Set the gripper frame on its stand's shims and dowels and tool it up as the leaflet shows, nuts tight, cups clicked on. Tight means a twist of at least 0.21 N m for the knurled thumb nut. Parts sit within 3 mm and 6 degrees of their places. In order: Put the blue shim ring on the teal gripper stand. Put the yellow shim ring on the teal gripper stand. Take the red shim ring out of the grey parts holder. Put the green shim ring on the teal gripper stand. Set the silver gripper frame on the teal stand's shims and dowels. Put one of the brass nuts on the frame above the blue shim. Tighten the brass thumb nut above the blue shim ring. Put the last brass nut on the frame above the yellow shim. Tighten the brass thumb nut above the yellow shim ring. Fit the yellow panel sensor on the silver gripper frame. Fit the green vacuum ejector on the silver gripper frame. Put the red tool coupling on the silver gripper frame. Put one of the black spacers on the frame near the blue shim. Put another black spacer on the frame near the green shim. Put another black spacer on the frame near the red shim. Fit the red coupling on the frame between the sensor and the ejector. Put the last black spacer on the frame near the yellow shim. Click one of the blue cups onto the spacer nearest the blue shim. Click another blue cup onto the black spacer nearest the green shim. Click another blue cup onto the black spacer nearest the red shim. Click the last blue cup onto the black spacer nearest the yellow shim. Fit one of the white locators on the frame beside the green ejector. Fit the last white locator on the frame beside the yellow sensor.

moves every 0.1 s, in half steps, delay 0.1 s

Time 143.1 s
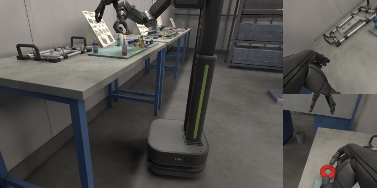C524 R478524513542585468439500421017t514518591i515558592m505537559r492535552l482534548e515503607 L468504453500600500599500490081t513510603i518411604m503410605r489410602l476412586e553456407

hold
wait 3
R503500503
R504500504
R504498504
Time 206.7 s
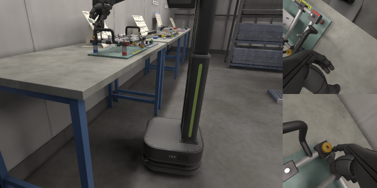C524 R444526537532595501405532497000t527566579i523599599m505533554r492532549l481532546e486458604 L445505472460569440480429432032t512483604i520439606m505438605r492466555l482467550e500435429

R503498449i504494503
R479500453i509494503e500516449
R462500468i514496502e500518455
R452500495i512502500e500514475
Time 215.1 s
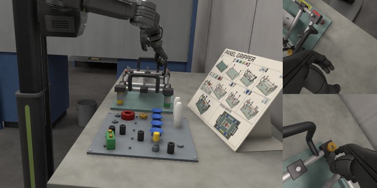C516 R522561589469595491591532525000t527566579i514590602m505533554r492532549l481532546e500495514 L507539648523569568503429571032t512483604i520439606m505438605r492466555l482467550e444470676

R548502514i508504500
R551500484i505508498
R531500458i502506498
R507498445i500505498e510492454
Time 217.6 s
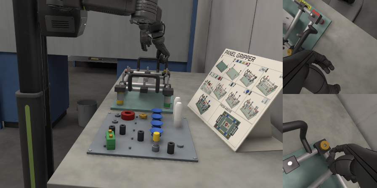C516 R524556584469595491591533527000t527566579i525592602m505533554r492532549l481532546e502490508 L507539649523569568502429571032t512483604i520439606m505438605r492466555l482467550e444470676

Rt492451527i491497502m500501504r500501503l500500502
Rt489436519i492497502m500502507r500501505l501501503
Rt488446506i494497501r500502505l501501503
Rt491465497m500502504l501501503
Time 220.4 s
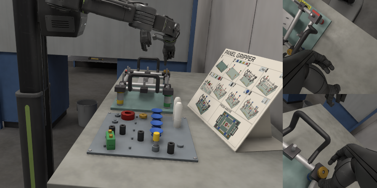C516 R534555594499600491505509600023t513514605i513564605m505536563r492534555l482533550e500498510 L507540649523569568502429571032t512483604i520439606m505438605r492466555l482467550e444470676

R509516507509454499500
R505518504510454501500
R504518502510458501500
R500514500507466500500
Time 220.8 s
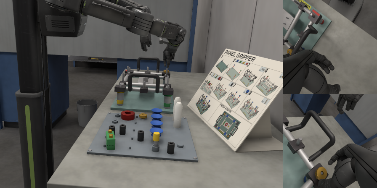C516 R536558596500600497477503597023t513514605i513564605m505536563r492534555l482533550e498503517 L507540649523569568502429571032t512483604i520439606m505438605r492466555l482467550e444470676

R499510498504474500500
hold
hold
hold
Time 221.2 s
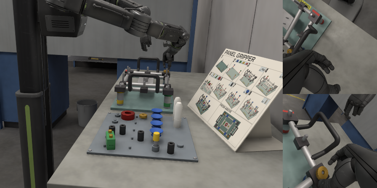C516 R537560596500600500463500593023t513514605i513564605m505536563r492534555l482533550e495504525 L507540649523569568502429571032t512483604i520439606m505438605r492466555l482467550e444470676

R495498496500500500500
hold
R496500498
R496508498
R496516498
R495524496
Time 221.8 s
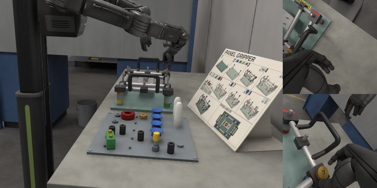C516 R536561597500600500463500593023t513514605i513564605m505536563r492534555l482533550e495504525 L507540649523569568502429571032t512483604i520439606m505438605r492466555l482467550e444470676

R497524495
R496516498
R496506498
hold
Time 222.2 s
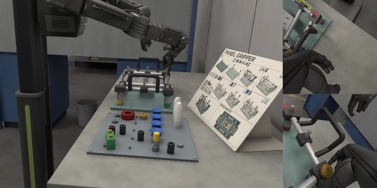C516 R536565597500600500463500593023t513514605i513564605m505536563r492534555l482533550e494506528 L507540649523569568502429571032t512483604i520439606m505438605r492466555l482467550e444470676

Rt500504500i500497500
Rt500507500i500495500
Ri500495500
Rt500506500i500495500
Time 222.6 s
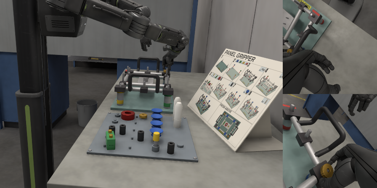C516 R536565596500600500463500593017t513519605i513561605m505536563r492534555l482533550e494506527 L507540649523569568502429571032t512483604i520439606m505438605r492466555l482467550e444470676

Rt500505500i500495500
Rt500509498i501491498m500500499l500500499
Rt502524491i503476491m500500498r500500498l500500498
Rt504538481i506463481m500500497
R496498498500502500500t505540478i507461478r500500497l501500498
R498496497500516500500t505541478i508461478m500500497l501501498
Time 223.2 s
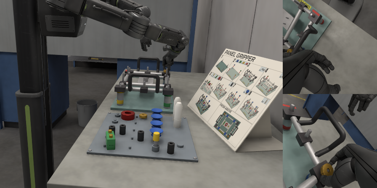C516 R536565596500600500463500593012t513523604i512558605m505536560r492534554l482533549e494506527 L507540649523569568502429571032t512483604i520439606m505438605r492466555l482467550e444470676

R496496498500532500500t505540478r500500498e515504451
R496496498500548500500i507460477m500500497r500500498l500500498
R496498498500558500500r500500498l500500498
R496498498502564499500
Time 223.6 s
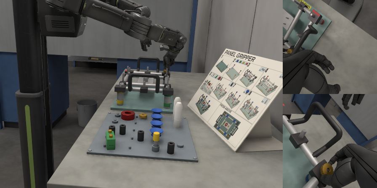C516 R537565596500600499482501598011t513524604i513558605m505537557r492534551l482533546e496506520 L507539649523569568502429571032t512483604i520439606m505438605r492466555l482467550e444470676

R496498498502564499500m500500497r500500498l500500498
R496496498503560501500
R497496499503554501500
R497496499503536501500m500501498r500501498l500501499e507478489
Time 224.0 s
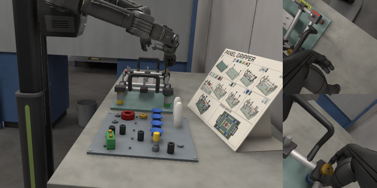C516 R536565596500600500520500598011t513524604i513558605m505537554r492534549l482533544e498505510 L507539649523569568502429571032t512483604i520439606m505438605r492466555l482467550e444470676

hold
R497498499500506500500
hold
Rr499501499l500501499
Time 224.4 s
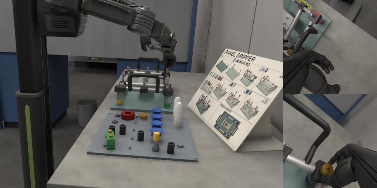C516 R536565596500600500531500595012t512523604i513558605m505538553r492535548l482534543e499502509 L507539649523569568502429571032t512483604i520439606m505438605r492466555l482467550e444470676

hold
R497496499500502500500
R497496499500518500500
R498496501500536500500
R498498501500554500500
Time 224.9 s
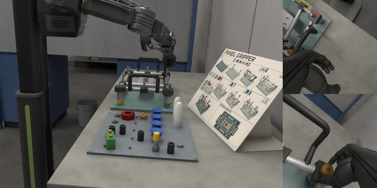C516 R536565596500600500537500593012t512523604i513558605m505538553r491536547l482535543e499501508 L507540649523569568502429571032t512483604i520439606m505438605r492466555l482467550e444470676

R498496501500566500500
R498498501500572500500
R498496501500574500500
R500496500500570500500
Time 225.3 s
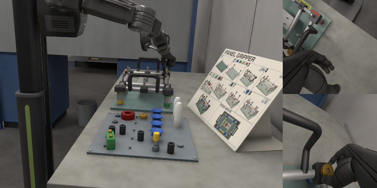C516 R536565597500600500569500573012t511523604i514558605m505538553r491536547l482535543e500500509 L507539649523569568502429571032t512483604i520439606m505438605r492466555l482467550e444470676

R500496500500562500500t510540478i507461478r500501500
R499496498499542498500
R499496498499522498500
hold
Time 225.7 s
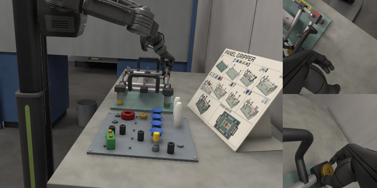C516 R536565597500600500588500547012t511523604i513558605m505538553r491536547l482535543e499502513 L507539649523569568502429571032t512483604i520439606m505438605r492466555l482467550e444470676

hold
hold
R499496498500518500500
R499496498500534500500
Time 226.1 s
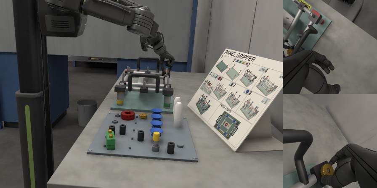C516 R536565597500600500589500545012t512523604i513558605m505538553r491536547l482535543e498503514 L507539649523569568502429571032t512483604i520439606m505438605r492466555l482467550e444470676

R499498498500550500500
R499498498500560500500
R499496498500566500500
R499496498500568500500
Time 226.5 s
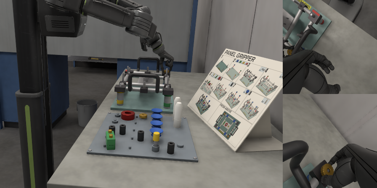C516 R536565597500600501598500517012t511523604i513558605m505538553r491536547l482535543e497504518 L507539649523569568502429571032t512483604i520439606m505438605r492466555l482467550e444470676

R499498498498566501500e481490567
R499498498497558499500t511540477e485466565
R500496496497540499500
R500496496
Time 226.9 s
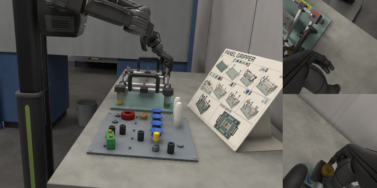C516 R536565597500600501598500481011t508524604i513558605m505538553r491536547l482535543e494503528 L507539649523569568502429571032t512483604i520439606m505438605r492466555l482467550e444470676

hold
hold
Rt514540476
Rt511532486i504469486
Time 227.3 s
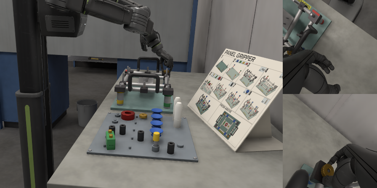C516 R536565597500600500597500476011t509523604i514558605m505538553r491536547l482535543e494501531 L507539649523569568502429571032t512483604i520439606m505438605r492466555l482467550e444470676

Rt504512497i501489497
Rt499500500i500501500
Rt500499500i499502500
Rt500499500i499502500
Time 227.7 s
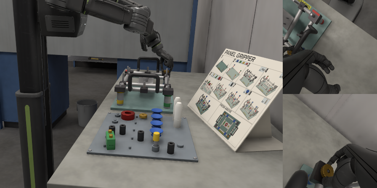C516 R536565597500600500597500476014t508521605i514558605m505538553r491536547l482535543e494501531 L507540649523569568502429571032t512483604i520439606m505438605r492466555l482467550e444470676

Rt501499499i500502500
Rt502495499i500506500m500500501r500499501l500499501
Rt503491499i499507500m500499505
Rt504493500i499505500m500500505r500498505l500498504
Rt503497501i499501500m500500505r500499503l500499503
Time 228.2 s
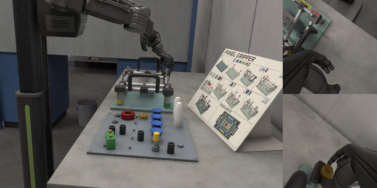C516 R536565597500600500597500476022t509516604i514564605m505537554r491535548l481535543e494501531 L507540649523569568502429571032t512483604i520439606m505438605r492466555l482467550e444470676

R496498498500496500500t502501501i500498500m500500505r500499503l501499505
R496498498500478500500r500500504
R496498498500454500500i500499500m500500503l501499503e511516456
R498498497500430500500r500500504l500500501e514528434
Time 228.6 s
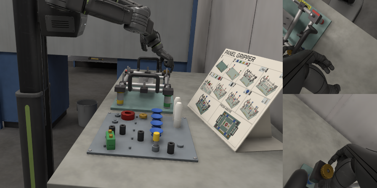C516 R536565597500600500598500479025t512513605i513565605m505537561r492534552l482533548e494501530 L507540649523569568502429571032t512483604i520439606m505438605r492466555l482467550e444470676

R498498497501414502500m500500501r500500502l500500501e513532420
R500498496502404499500
R500498496502400499500
R498498497502400499500
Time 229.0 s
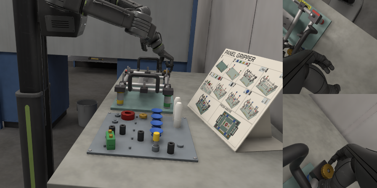C516 R536565597499600499597501526024t513514605i513564605m505537562r492534555l482533550e497505518 L507540649523569568502429571032t512483604i520439606m505438605r492466555l482467550e444470676

R499496498503402501500
R499496498503408501500e509482472
R501496497503420501500
R501496497502446499500
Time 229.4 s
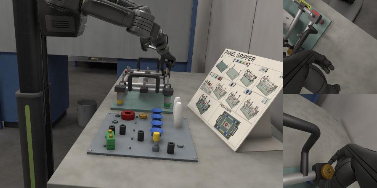C516 R536565597500600499566501575024t513514605i513564605m505537562r492534555l482533550e499504509 L507540649523569568502429571032t512483604i520439606m505438605r492466555l482467550e444470676

hold
R499496498503492501500
R496498498t500503500i500498500
Rt500505500i500495500
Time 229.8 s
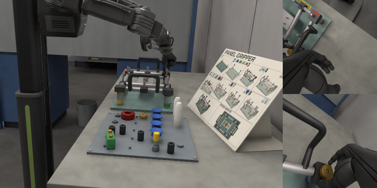C516 R536565597500600500546500589024t513514605i513564605m505537562r492534555l482533550e499503508 L507540649523569568502429571032t512483604i520439606m505438605r492466555l482467550e443470676

Rt500505500
Rt500505500i500495500
Rt500505500i500495500
Rt500505500
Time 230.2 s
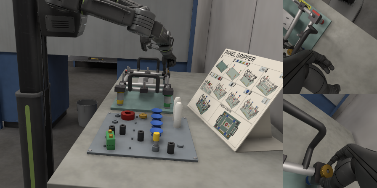C516 R536565597500600500546500589016t513519605i513559605m505537562r492534555l482533550e499503508 L507540649523569568502429571032t512483604i520439606m505438605r492466555l482467550e444470676

Rt500507498i500493498
Rt502523492i503478492m500500498r500500498l500500498
Rt504537482i506465482m500500497l501500498
Rt505540479i507462479r500500497
R499498498500502500500t505540478i508462478m500500497l501501498
R497498499500514500500t505540479r500500498
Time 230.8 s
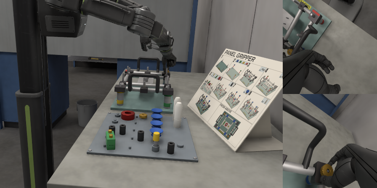C516 R536565597500600500547500588012t513522604i513557605m505537559r492534553l482533548e499503508 L507539649523569568502429571032t512483604i520439606m505438605r492466555l482467550e444470676

R497498499500528500500m500500497r500500498l500500498
R497498499500544500500r500500498l500500498
R499498498500554500500
R499498498499560498500m500500498r500500498l500500498e496502516
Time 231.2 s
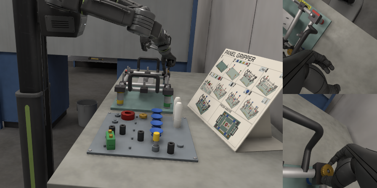C516 R536565597499600500561500579012t510523604i513557605m505537556r492534551l482533546e499503508 L507540649523569568502429571032t512483604i520439606m505438605r492466555l482467550e444470676

R501498497499562498500
R501498497499558498500
R501498495500552500500t514539479m500501498r500501498l500501499
R501498495500536500500
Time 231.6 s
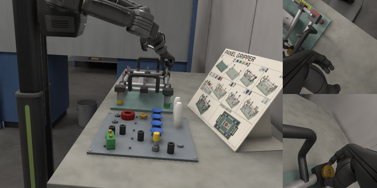C516 R536565597500600500585500553010t503524603i515556604m505537555r492534549l482533544e498504512 L507540649523569568502429571032t512483604i520439606m505438605r492466555l482467550e444470676

Rt519539479i506463479
hold
Rt520539478r500501499l500501499
hold
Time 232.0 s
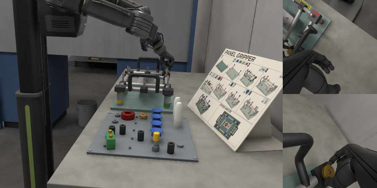C516 R536565597500600500590500543011t503524603i515556604m505538553r492535548l482534543e498505514 L507540649523569568502429571032t512483604i520439606m505438605r492466555l482467550e444470676

R500498493499502498500
R500498493500512500500t520540477
R500498493500522500500
R500498496500530500500
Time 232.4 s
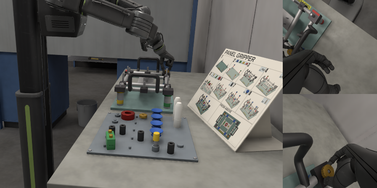C516 R536565597500600500592500540011t506523604i515556604m505538553r492536547l482535542e498505514 L507540649523569568502429571032t512483604i520439606m505438605r492466555l482467550e444470676

R500498496500530500500
R498498497500522500500
Rt519541476i506463479
hold
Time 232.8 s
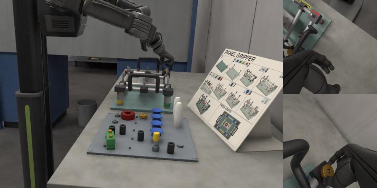C516 R536565597500600501596500526011t506523604i515557605m505538553r492536547l482535542e497506517 L507540649523569568502429571032t512483604i520439606m505438605r492466555l482467550e444470676

R498498497500504500500
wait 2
Rt516537481i505465482
Rt515531487i502473490m500499503
Rt512515497i500492500m499497517r500500501l500500501
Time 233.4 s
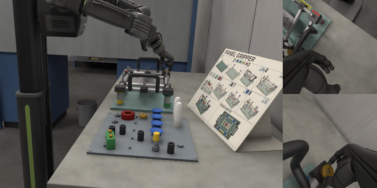C516 R536565597500600500597500525012t507523604i515557605m505538553r492536547l482535542e497506517 L507540649523569568502429571032t512483604i520439606m505438605r492466555l482467550e444470676

Rt507489503i501518503m499513542r500499503l501499503
Rt505473501i502526500m500540547r500499506
Rt503469499m501554534r500499504l501498506
Rt500476497i504516497m501543512l500499503
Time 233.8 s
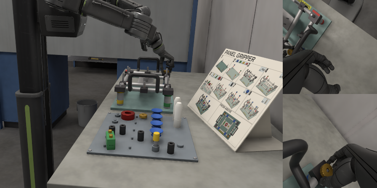C516 R536565597500600501597500525032t512514606i516571608m504546593r492535550l482534545e497506517 L507539649523569568502429571032t512483604i520439606m505438605r492466555l482467550e444470676

R501508497498500501500t500488497i503511497m501540506r500500502
Rl500500501
Rm500505499l500499502
Ri500503499m500498501r500500502
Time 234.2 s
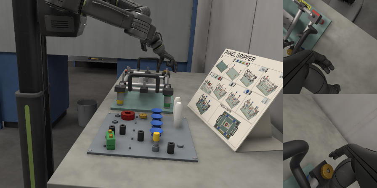C516 R537565597500600500597500524080t512490603i520587605m505593604r492534553l482533548e497506518 L508540649523569568503430571032t512483604i520439606m505438605r492466555l482467550e444470676

Rl500500501
hold
Rm500499500
R499498498r500499501
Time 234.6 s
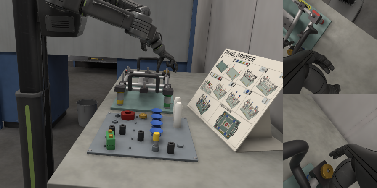C516 R536565597500600500597500525080t512490603i520589604m505590606r492534555l482533550e497506517 L507539649523569568502429571032t512483604i520439606m505438605r492466555l482467550e444470676

hold
R496488498
R496476498e505482501
R498456497500498500500
